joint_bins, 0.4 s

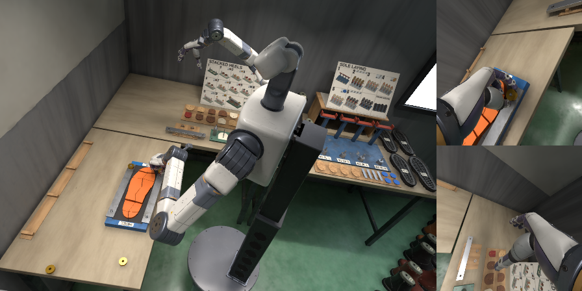R joints 72 62 -43 112 -112 94 -141, 538 -317 432, 0 0 -100, 100 0 0, 96, tips 15 -12 123, 21 106 124, 4 106 125, -13 107 122, -28 104 102. L joints 22 30 -61 115 5 -76 55, 438 61 52, 0 0 -100, -98 21 0, 6, tips -2 -31 124, 32 -60 125, 7 -45 70, -10 -41 62, -22 -41 55. Torso joints 815. Camera -39 786 1066, 22 -70 -68, -89 -43 16

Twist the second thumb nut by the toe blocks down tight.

128 128 128 128 128 128 128 255 128 128 128 128 128 128 128 128 128 128 128 128 128 128 128 128 128 128 128 128 128 128 54 143 135 128 114 120 128 128 128 128 128 128 128 128 128 128 128
